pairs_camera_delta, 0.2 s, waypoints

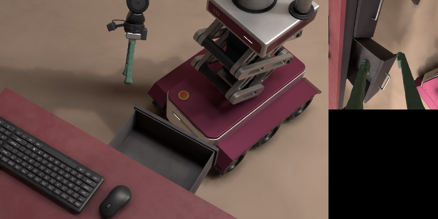R -126 -117 1773, -15 91 39, -13 -40 91, 66. Camera 2198, 2 -51 -86

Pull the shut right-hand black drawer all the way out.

position x=-38 y=+5 z=+18 rotation rx=-5.6 ry=+2.4 rz=+4.3 grip=-3
